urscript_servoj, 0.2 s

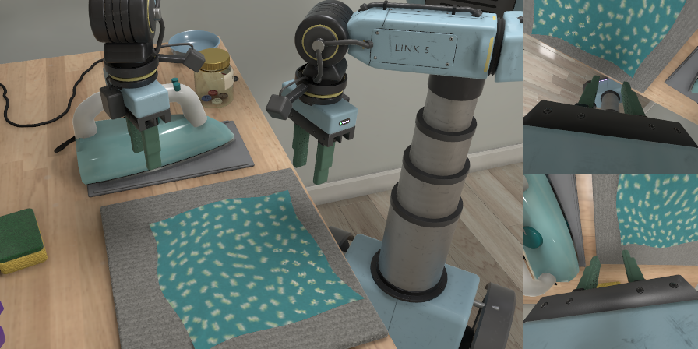R joints 98 47 -104 75 -82 82 -124, 541 -341 129, 2 2 -100, 48 88 2, 40. L joints 88 -8 -93 72 85 -85 52, 430 -126 103, 7 -2 -100, -48 -88 -2, 40. Torso joints 315. Camera 1041 114 618, -69 -36 -63, -47 88 0
servoj([1.7072, 0.8161, -1.8191, 1.3119, -1.4341, 1.4272, -2.1636]) # right
rq_move(161) # right
servoj([1.5308, -0.1394, -1.6262, 1.2572, 1.4818, -1.4835, 0.9036]) # left
rq_move(162) # left
set_torso([0.315])

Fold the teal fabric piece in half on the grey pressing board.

servoj([1.6193, 0.7567, -1.8240, 1.2194, -1.4543, 1.3430, -2.0795]) # right
servoj([1.4780, -0.2600, -1.6553, 1.1349, 1.4427, -1.4464, 0.7957]) # left
